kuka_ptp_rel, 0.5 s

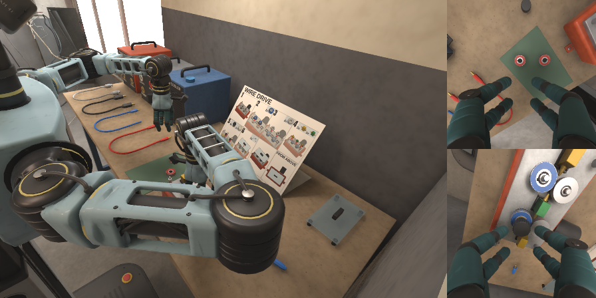R joints 99 56 -101 131 -94 89 -130, 373 -188 950, 8 -11 -99, 90 43 2, 37, tips 19 -26 131, 19 27 131, -19 26 131, -19 -26 131. L joints 91 45 -83 110 -87 97 -65, 438 150 1001, 0 0 -100, -64 -77 0, 28, tips 19 22 131, 19 -22 131, -19 -21 131, -19 22 131. Torso joints 688. Base. Camera 92 -562 1456, 55 60 -58, 76 -65 6

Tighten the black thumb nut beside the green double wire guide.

R: PTP_REL {A1 -0.74, A2 1.02, A3 -0.36, A4 0.35, A5 -1.68, A6 -2.37, A7 -17.15}
R: GRIP(36.5)
L: GRIP(28.1)
